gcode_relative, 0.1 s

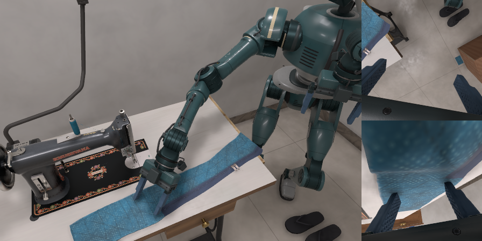R 738 -426 778, 68 -18 -71, 25 97 0, 72. L 415 -4 1008, 0 0 -100, 0 100 0, 110. Camera 1057 -189 1487, -67 -27 -69, -37 93 0

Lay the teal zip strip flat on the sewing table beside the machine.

T1 G91 G1 X1.8 Y-2.3 Z0.0 A0.0 B0.0 C-0.8 S72.3
